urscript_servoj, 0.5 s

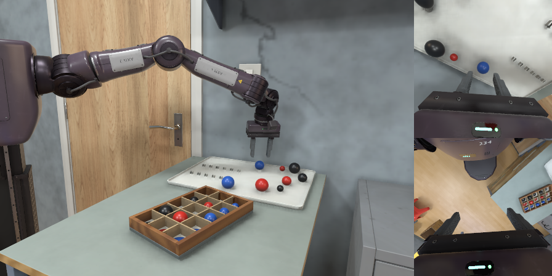R joints 158 11 -119 84 80 115 -42, 307 16 470, 0 0 -100, 0 100 0, 110. L joints -42 114 -39 43 -36 59 -127, 190 839 65, -19 8 -98, -40 -92 0, 47. Torso joints 736. Base. Camera 1013 221 336, -88 43 -21, 44 90 1
servoj([2.7556, 0.1928, -2.0771, 1.4608, 1.4013, 2.0042, -0.7381]) # right
rq_move(0) # right
servoj([-0.7390, 1.9814, -0.6773, 0.7423, -0.6256, 1.0218, -2.2172]) # left
rq_move(145) # left
set_torso([0.736])
set_base([0.000, 0.000, 0.0000])

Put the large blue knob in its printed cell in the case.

servoj([-0.7899, 1.9602, -0.6383, 0.7470, -0.5803, 0.9922, -2.2053]) # left
set_base([0.000, 0.000, 0.0001])
